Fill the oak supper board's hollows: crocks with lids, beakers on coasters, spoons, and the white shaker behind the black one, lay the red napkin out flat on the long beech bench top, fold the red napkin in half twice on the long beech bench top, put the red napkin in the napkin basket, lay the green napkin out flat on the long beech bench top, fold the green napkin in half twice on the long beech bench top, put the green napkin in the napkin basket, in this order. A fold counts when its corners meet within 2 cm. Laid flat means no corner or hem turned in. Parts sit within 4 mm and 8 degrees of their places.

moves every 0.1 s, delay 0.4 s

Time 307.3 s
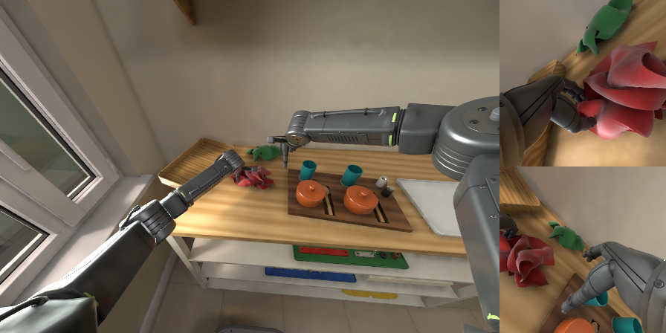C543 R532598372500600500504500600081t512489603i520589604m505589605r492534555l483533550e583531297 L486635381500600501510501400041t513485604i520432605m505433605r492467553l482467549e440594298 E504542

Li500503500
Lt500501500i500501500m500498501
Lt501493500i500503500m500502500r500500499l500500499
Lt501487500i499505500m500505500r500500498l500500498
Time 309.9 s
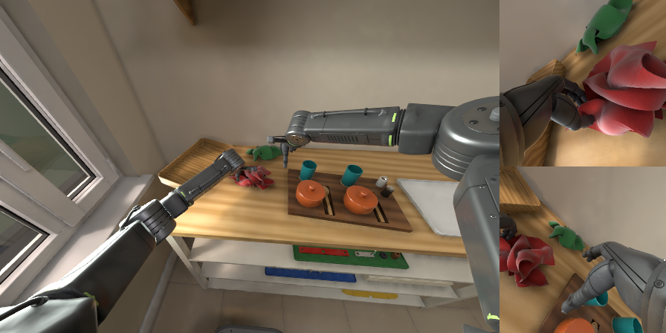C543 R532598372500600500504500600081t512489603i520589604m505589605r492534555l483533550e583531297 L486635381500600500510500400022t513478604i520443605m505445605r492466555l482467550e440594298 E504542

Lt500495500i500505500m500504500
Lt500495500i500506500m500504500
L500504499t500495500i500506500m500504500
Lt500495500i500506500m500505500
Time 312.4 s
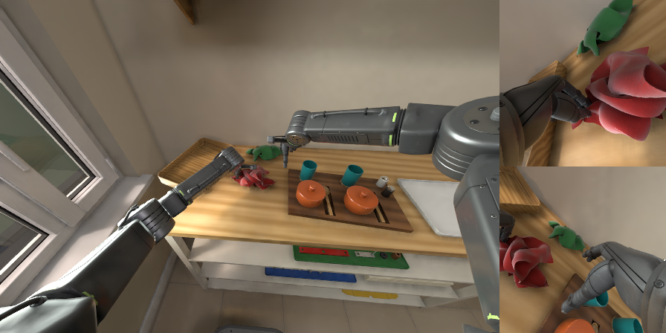C543 R532598371500600500504500600081t512489603i520589604m505589605r492534555l483533550e583531296 L485632380500600500507500400000t512467605i521460605m505458605r492465548l482466544e438593297 E504542

L494487497500511500500
L494488497500511500500
L494490497500510500500
L495492498500509500500
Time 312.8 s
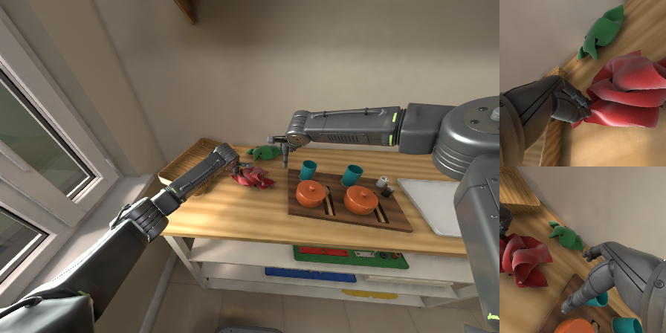C543 R533598371500600500504500600081t512489603i520589604m505589605r492534555l483533550e583531296 L484628379500600500495500400000t512467605i521460605m505458605r492464547l482465543e434592297 E504542

hold
hold
L500498498
hold
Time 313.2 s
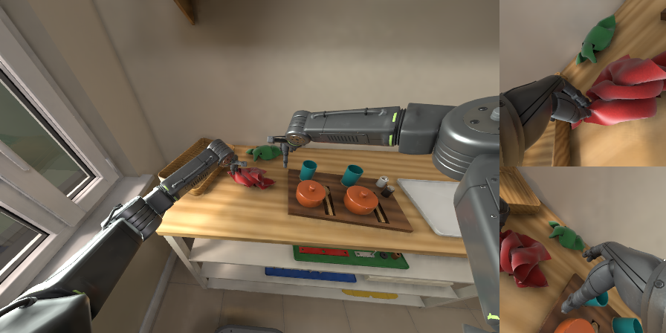C543 R532598371500600500504500600081t512489603i520589604m505589605r492534555l483533550e583531296 L482625379500600500484500401000t512467605i521460605m505458605r492464547l482465543e431590297 E504542

hold
hold
hold
L499499497 B502500500
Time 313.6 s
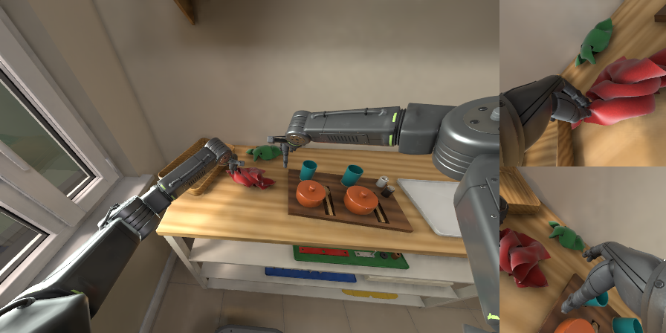C543 R532598371500600500504500600081t512489603i520589604m505589605r492534555l483533550e583531296 L482625379500600500482500402000t512467605i521460605m505458605r492464547l482465543e430590297 E504542

L499499494 B504499500
L498500492 B507499500
L498500489 B509499500
L497500486 B511499500
L496499483 B513498500
L496499480 B514498499
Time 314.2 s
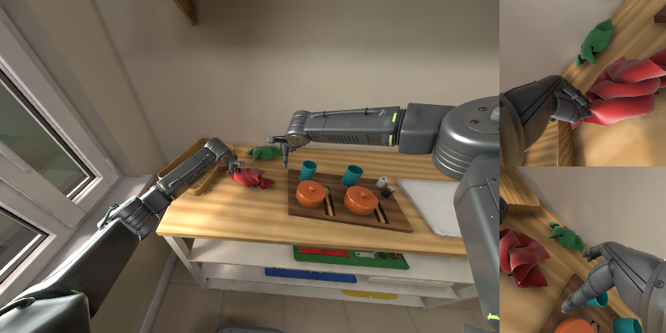C543 R533598372500600500504500600081t512489603i520589604m505589605r492534555l483533550e583531297 L482625378500600500482500402000t512467605i521460605m505458605r492464547l482465543e430591297 E504542

L496500479 B515498499
L496499479 B516498500
L495499478 B516498500
L496499479 B515498500
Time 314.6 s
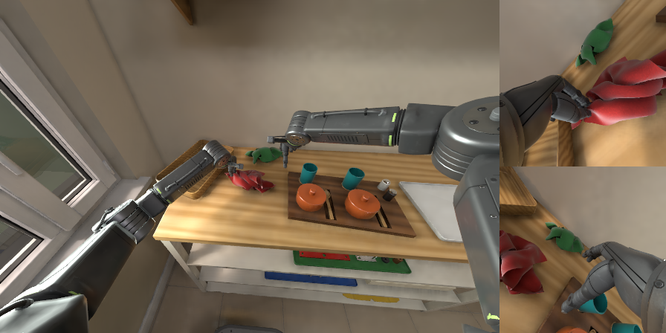C543 R533598372500600500504500600081t512489603i520589604m505589605r492534555l483533550e583531297 L481625374500600500482500402000t512467605i521460605m505458605r492464547l482465543e426592295 E504542

L496499479 B514498500
L496499480e488501494 B513498500
L497499482 B512499499
L497500484 B510499500
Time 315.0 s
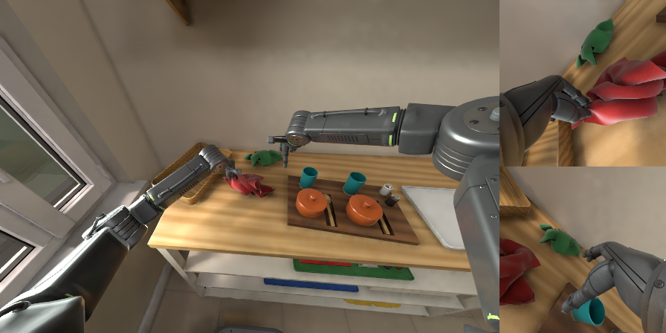C543 R533598371500600500504500600081t512489603i520589604m505589605r492534555l483533550e583531297 L479625367500600500482500402000t512467605i521460605m505458605r492464547l482465543e422594292 E504542

L498500487 B508499500
L498500490 B505499500
L499499493
hold
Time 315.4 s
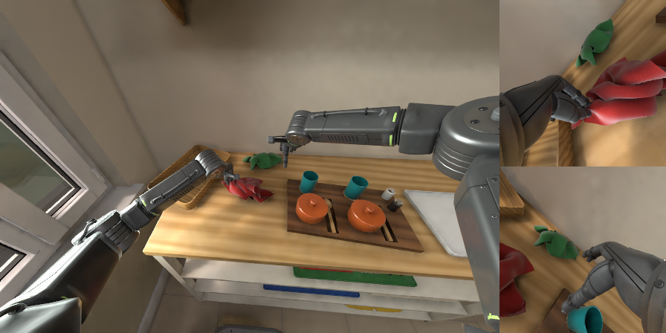C543 R532598371500600500504500600081t512489603i520589604m505589605r492534555l483533550e583531296 L478624362500600500482500402000t512467605i521460605m505458605r492464547l482465543e418594289 E504542

hold
hold
hold
hold
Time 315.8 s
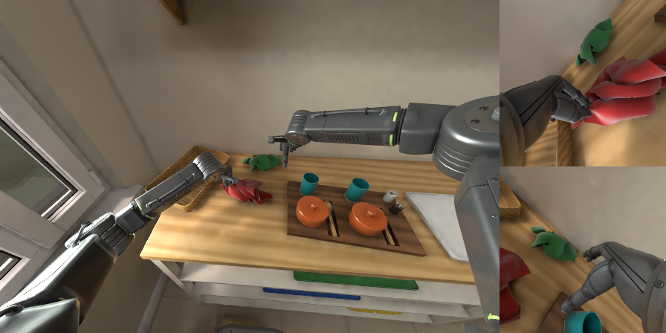C543 R532598371500600500504500600081t512489603i520589604m505589605r492534555l483533550e583530296 L478624359500600500482500402000t512467605i521460605m505458605r492464547l482465543e416595287 E504542

hold
hold
R498501498500497500500
R495503499501494499500t500501501i500498501m500499500
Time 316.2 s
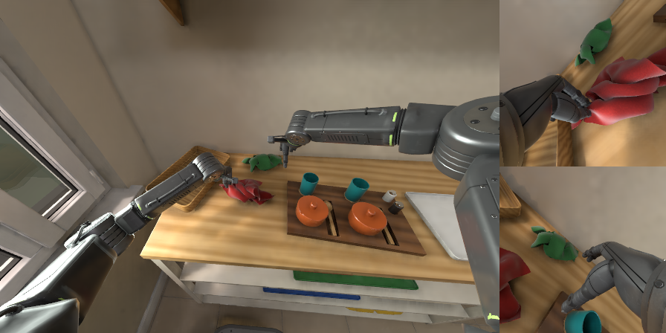C543 R533598372500600500504500600081t512489603i520589604m505589605r492534555l483533550e583531296 L478624359500600500482500402000t512467605i521460605m505458605r492464547l482465543e417595288 E504542

R492506499501489499500
R489507500502485498500t500502501i500498501m500498500
R486509499502482498500t500502501
R485509500503479498500t500503501i500498500m500497500
R484510500503478498500t500504501
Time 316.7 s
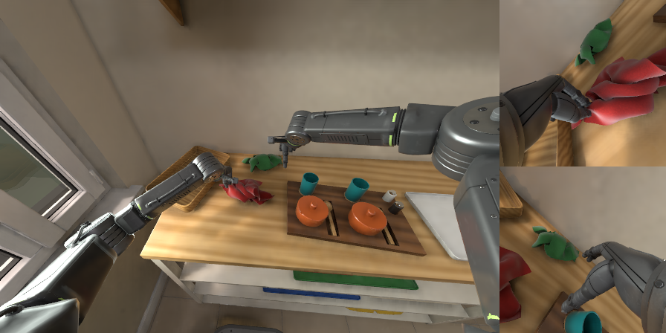C543 R532598372500600500501500600081t512490603i520589604m505589605r492534555l483533550e583531296 L478624359500600500482500402000t512467605i521460605m505458605r492464547l482465543e416595288 E504542

R484511500503478497500t500501500i500499500m500498500
R484512499503478497500t500501500i500499500e495510505
R484512499503478498500t500501500i500498500m500498500e495510505
R484512499503478498500t500505501i500496501m500497500
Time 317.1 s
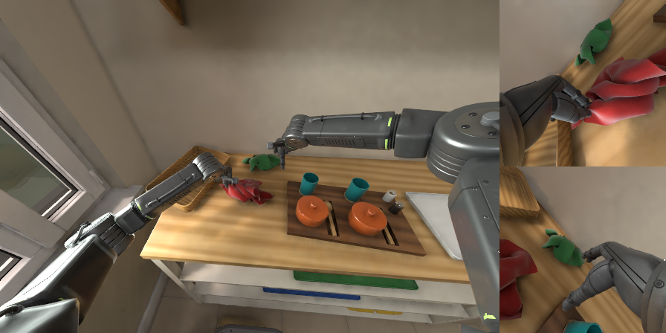C543 R527601372502600503481498598080t513493604i520586605m505586605r492534555l483533550e583534297 L478624359500600500482500402000t512467605i521460605m505458605r492464547l482465543e417595288 E504542

R485512500503478498500t500502500i500498500
R485511500503478498500t500503500i500498500
R484511500503478498500t500507501i500496501m500496501r500500499l500500498
R484511500503478498500t499500500i501500500m500499500r500499501l500499500
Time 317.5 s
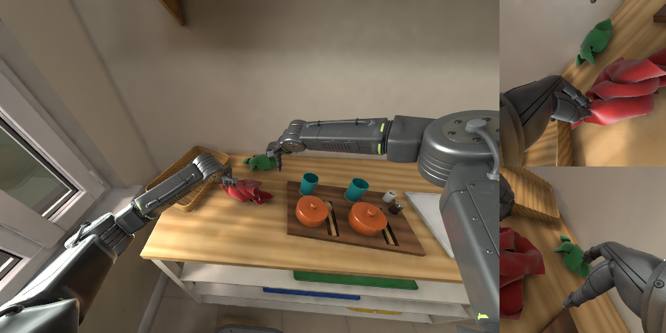C543 R522606372504600506458496591076t513495605i520584605m505584605r492534555l483533550e582538299 L478625359500600500482500402000t512467605i521460605m505458605r492464547l482465543e417595287 E504542

R484511500503478498500t500503500i500498500m500497500r500499500
R484511499503478497500t500498499i500501499m500499500r500500501l500500501
R484511499503477497500t501500500m500498500
R484511499503477497500t500506500i500497500m500495500r500501499l500501499
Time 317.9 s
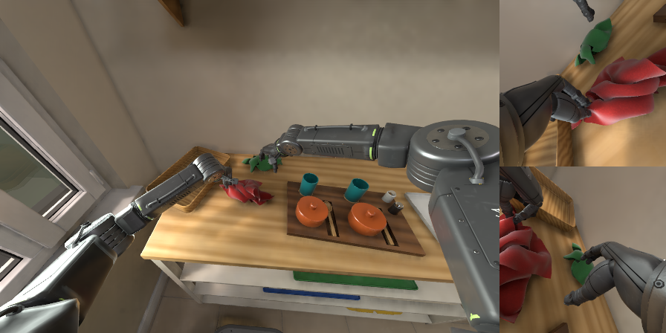C543 R517610372505599510438495578067t513501605i520580606m505581606r492534555l482533549e580543300 L478625359500600500482500402000t512467605i521460605m505458605r492464547l482465543e417595287 E504542

R485512499503477498500t500499500i500499500m501500500r499500500l500500501
R486511499503478498500t500504500i500497500m500498500r500500499l500500499
R487511499503478498500t500499499m500499500r500500501l500500501
R488511499503478498500t500501500m500498500l500499500
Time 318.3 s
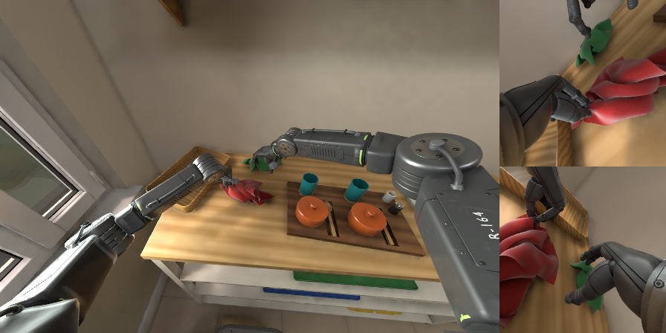C543 R512613373505599514421495561066t513500605i520580605m505579605r492534556l482533550e578550301 L478625359500600500482500402000t512467605i521460605m505458605r492464547l482465543e417595287 E504542

R489513498503479498500t500506500i500496500m500495499r500500499l500500499
R488521499502483498500t499500500i500499500m500499500r500499500l501500500
R487530499502489499500t500498500m500501500l500500501
R490532499501494499500r500500501l500500501
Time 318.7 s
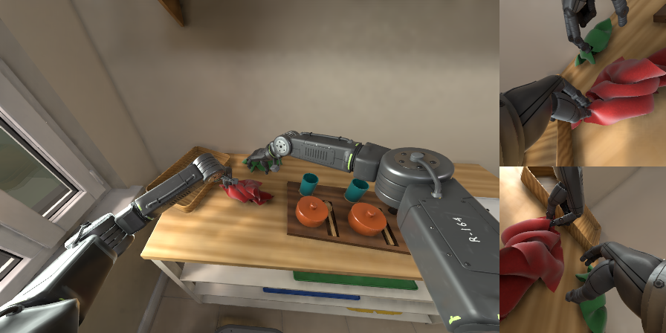C543 R508617373504598518408496540060t513504605i520577605m505576605r492534555l482533550e574558302 L478625359500600500482500402000t512467605i521460605m505458605r492464547l482465543e417595287 E504542

R493529498e484518500
R497519498e490510500
R499510498
hold
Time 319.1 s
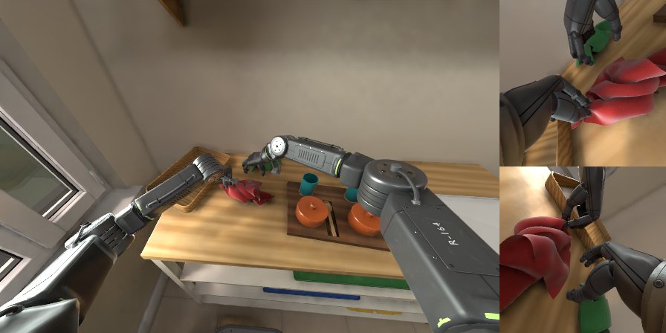C543 R504624373502598520403497523059t513504605i520575605m505575605r492533556l482533550e568566303 L478625359500600500482500402000t512467605i521460605m505458605r492464547l482465543e417595287 E504542

hold
hold
R499503497
R497508496
